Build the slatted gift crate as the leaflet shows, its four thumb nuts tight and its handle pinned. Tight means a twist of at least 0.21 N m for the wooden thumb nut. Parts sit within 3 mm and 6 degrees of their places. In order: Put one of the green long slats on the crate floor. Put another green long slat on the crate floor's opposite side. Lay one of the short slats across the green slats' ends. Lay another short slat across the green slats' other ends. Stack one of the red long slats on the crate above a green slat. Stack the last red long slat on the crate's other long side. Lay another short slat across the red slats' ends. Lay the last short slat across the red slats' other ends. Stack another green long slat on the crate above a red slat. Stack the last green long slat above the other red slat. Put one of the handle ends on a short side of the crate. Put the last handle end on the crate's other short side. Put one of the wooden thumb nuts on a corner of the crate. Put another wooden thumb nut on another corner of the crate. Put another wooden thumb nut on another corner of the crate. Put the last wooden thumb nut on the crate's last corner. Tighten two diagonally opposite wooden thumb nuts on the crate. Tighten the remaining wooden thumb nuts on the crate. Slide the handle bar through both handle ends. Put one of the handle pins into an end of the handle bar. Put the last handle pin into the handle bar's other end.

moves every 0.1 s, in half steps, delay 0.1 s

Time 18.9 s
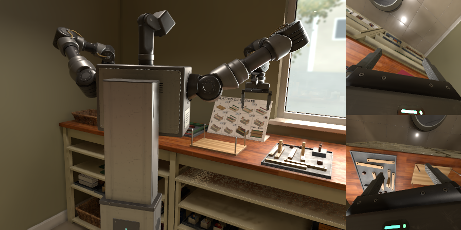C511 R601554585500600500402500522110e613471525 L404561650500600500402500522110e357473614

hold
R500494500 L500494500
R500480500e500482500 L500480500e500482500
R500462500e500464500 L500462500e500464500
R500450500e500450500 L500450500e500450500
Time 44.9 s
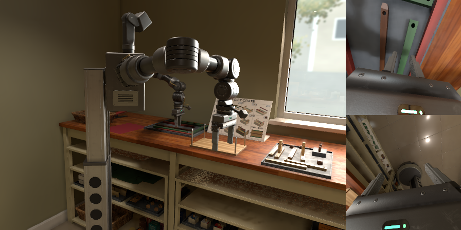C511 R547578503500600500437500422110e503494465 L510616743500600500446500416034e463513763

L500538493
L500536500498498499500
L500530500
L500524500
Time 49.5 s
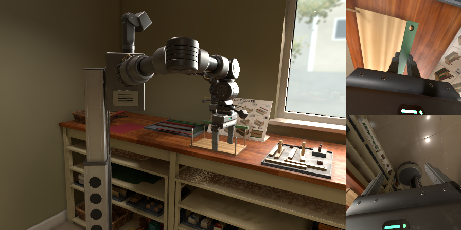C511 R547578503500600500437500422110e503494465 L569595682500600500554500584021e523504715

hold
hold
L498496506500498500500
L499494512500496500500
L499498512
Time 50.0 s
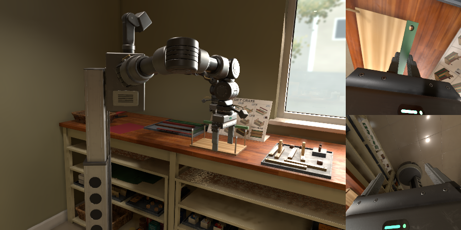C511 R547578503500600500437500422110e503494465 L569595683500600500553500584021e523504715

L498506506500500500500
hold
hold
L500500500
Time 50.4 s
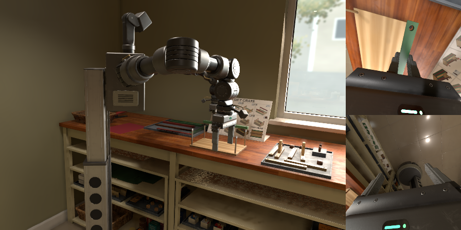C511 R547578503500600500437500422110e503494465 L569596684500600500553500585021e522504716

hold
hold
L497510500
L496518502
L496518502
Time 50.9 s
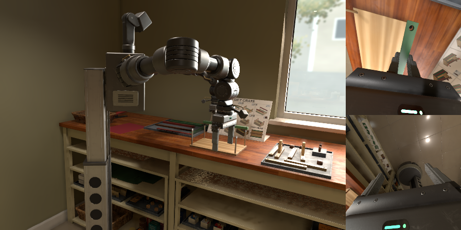C511 R547578503500600500437500422110e503494465 L569597684500600500553500585021e522505716

hold
hold
hold
L498542499
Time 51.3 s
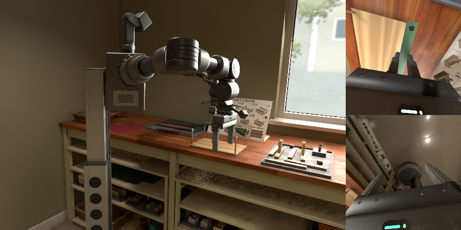C511 R547578503500600500437500422110e503494465 L568599684499600500553500585021e522506716

L497586500e505550489
L496616502e510568483
L501608506
L500582503
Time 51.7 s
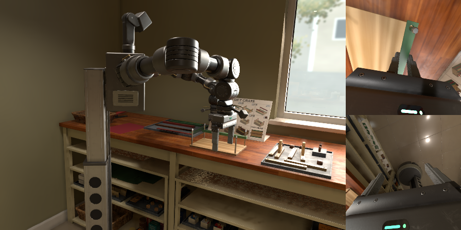C511 R547578503500600500437500422110e503494464 L568614684499600500553500585021e523514714

L497550500
L497520500
hold
hold
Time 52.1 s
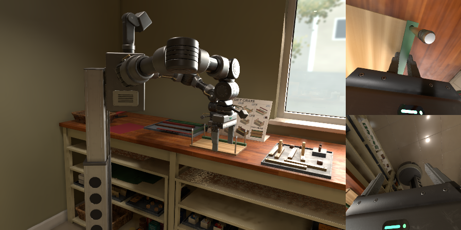C511 R547578503500600500437500422110e503494464 L568623684500600500553500585021e524521712

hold
L499500502500500500514
L499498502500500500512
L500496500
L500496500
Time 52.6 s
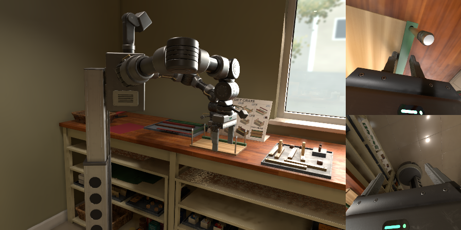C511 R547578503500600500437500422110e503494465 L568623685500600500553500585035e524521712

hold
hold
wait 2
L500478500
L498452499
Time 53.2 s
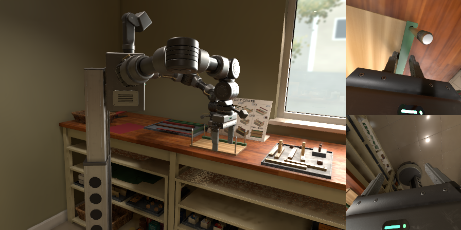C511 R547578503500600500437500422110e503494465 L568622685500600500553500585033e524521712

L498416503
L493398510500500500505e489430529
L485388528e477424543
L473394547e466428554
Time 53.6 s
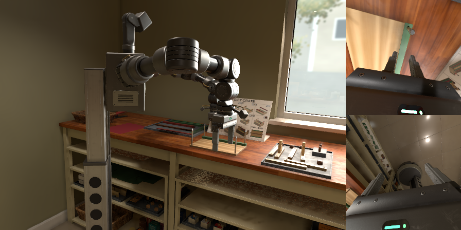C511 R547578503500600500437500422110e503494465 L568606686500600500553500585034e523512716

L466410572500498500497e455436563
L462434588e445450569
L457460605502498501500e436470575
L456476609
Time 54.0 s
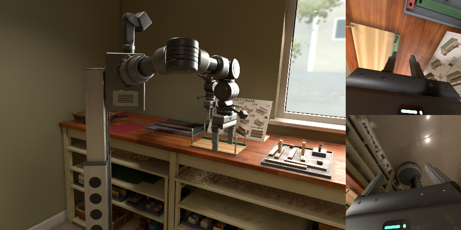C511 R547578503500600500437500422110e503494465 L562591697501600500552499585035e514500728

L454492612503498500500
L455502611
L452514611
L452520611
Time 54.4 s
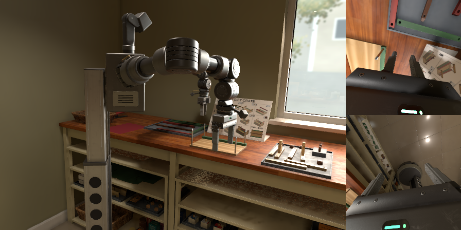C511 R547578503500600500437500422110e503494464 L553589718501600501551498586035e501499742

L452522611503498500500e436510548
L452524611e437510543
L450524607e442512537
L449526606503498500500e440518536
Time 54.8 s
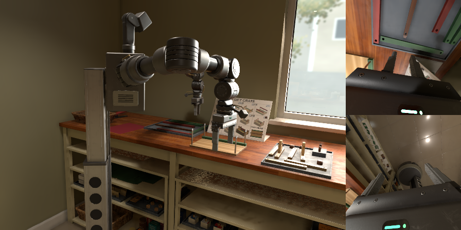C511 R547578503500600500437500422110e503494464 L543593742502600502551497586035e488501752

L449526606e439516533
L449526606e446518528
L449528609503498500500e452514522
L452528608e460518518
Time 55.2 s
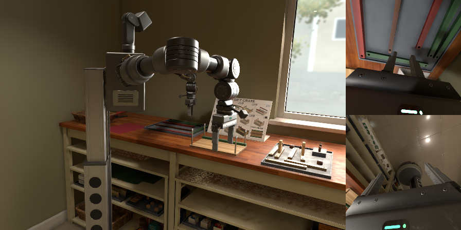C511 R547578503500600500437500422110e503494464 L533598763502600503550497586035e477504758

L453528607e463526518
L453524604501500498500
L455524603504498498500
L456526606505496496500
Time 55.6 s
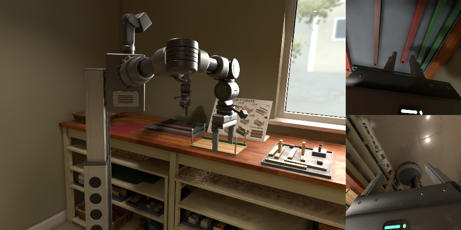C511 R547578503500600500437500422110e503494464 L524604784502600504550496587035e470509761

L456532606
L454534605
L458534596
L466532582
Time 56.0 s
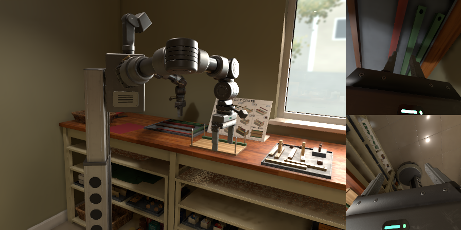C511 R547578503500600500437500422110e503494464 L516609802504600505548494588035e471514761

L482530549
L496526519
L503518500
hold
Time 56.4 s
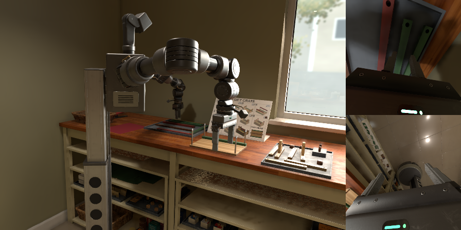C511 R547578503500600500437500422110e503494464 L512615813504600506548493587035e477522758

hold
hold
hold
hold
hold
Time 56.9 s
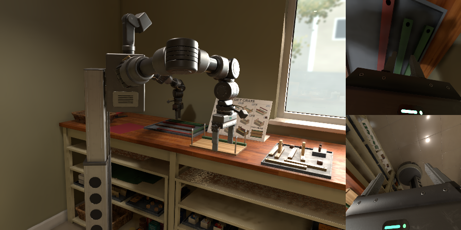C511 R547578503500600500437500422110e503494465 L512616812504600506548493587035e477523758

L500498500
hold
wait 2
L498512499
L495522497500498500500e502522497
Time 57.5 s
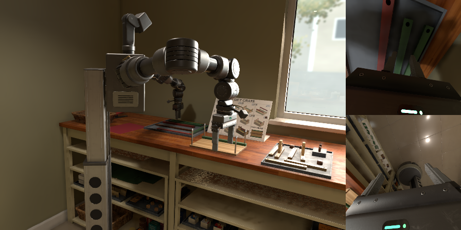C511 R547578503500600500437500422110e503494465 L512616812504600506548493587035e477523758

L494532498e506532492
L494534501e509532491
L497532500
L497526500
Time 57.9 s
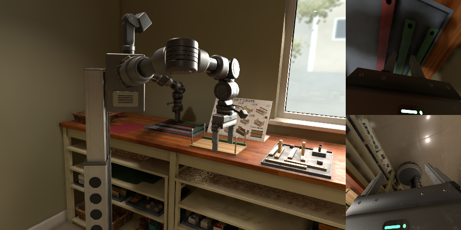C511 R547578503500600500437500422110e503494464 L511621812504600506547493588035e479528756

L498514499
hold
hold
L500500500500498500465
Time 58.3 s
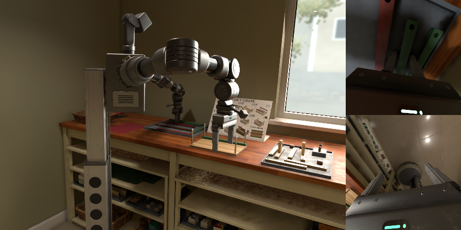C511 R547578503500600500437500422110e503494464 L511625812504600506547493588035e479531756

hold
hold
hold
hold
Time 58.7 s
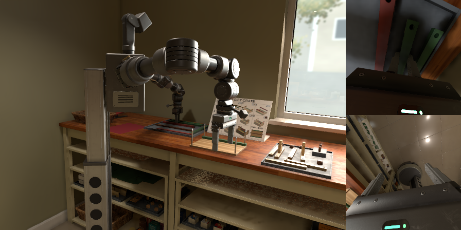C511 R547578503500600500437500422110e503494464 L511625812504600506546493588021e479531755

hold
L499478502
L499454502
L500420490
L500400473
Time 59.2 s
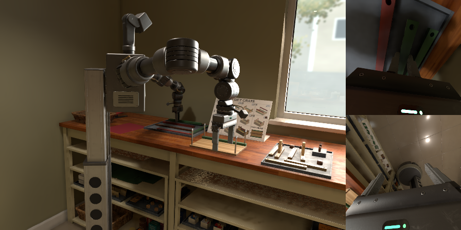C511 R547578503500600500437500422110e503494465 L511619812503600506546493588021e478528757

L504394446
L509404425499502502500
L517422404
L522440393496502502500
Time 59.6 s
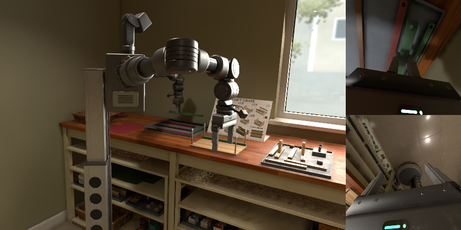C511 R547578503500600500437500422110e503494465 L512602804504600507547492588021e465513763

L527454387e475476504
L529460383
L531472382497502500500
L533484381
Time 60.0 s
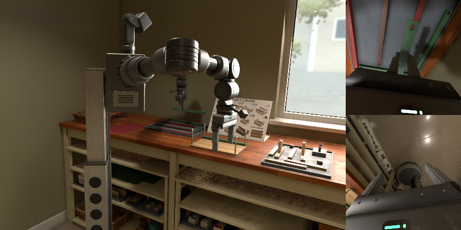C511 R547578503500600500437500422110e503494465 L517591781503600506547493588021e458508764

L531492377496502502500e530484492
L530498376e540480489
L524500377496502502500e544484487
L521504378e553480481
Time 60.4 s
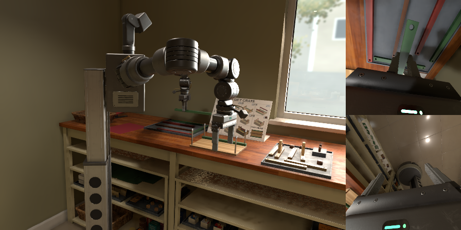C511 R547578503500600500437500422110e503494465 L523590758503600505549494587021e463505763

L523504376e561476477
L524504377497502500500e571476470
L526502374
L526502374496502502500
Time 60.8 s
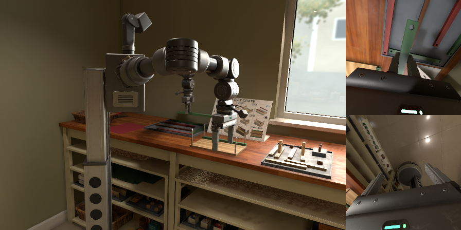C511 R547578503500600500437500422110e503494465 L527590737502600504549495587021e474501759

L524500370
L523500369
L519502374497502500500
L520504379e583496436
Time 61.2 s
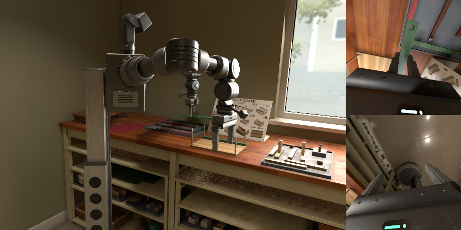C511 R547578503500600500437500422110e503494465 L533590710502600503550496586021e491500750

L523504381497502500500e584490425
L526502381e582490421
L526500381497502500500e577480410
L525498383e570478405
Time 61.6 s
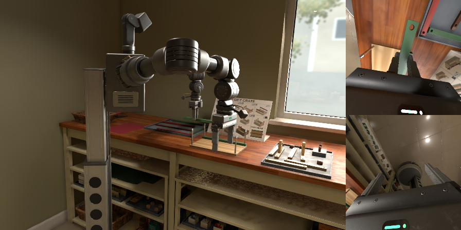C511 R547578503500600500437500422110e503494465 L537591686501600502551498586021e508498736

L528496382497502500500e564484403
L526494381496502502500e558496402
L528498382e553500402
L525502390
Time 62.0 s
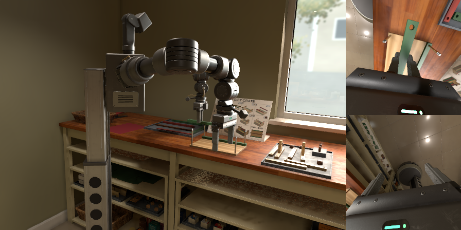C511 R547578503500600500437500422110e503494465 L542590663500600500552500585021e521495717

L519510408
L512514432
L506518465
L502516487
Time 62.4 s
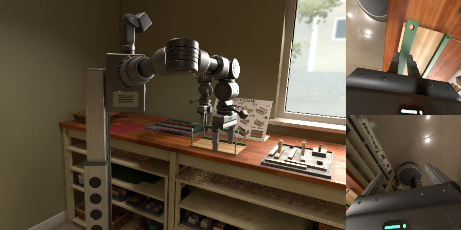C511 R547578503500600500437500422110e503494465 L546592648500600500552500585021e528497700

L500514500
L499510502
hold
hold
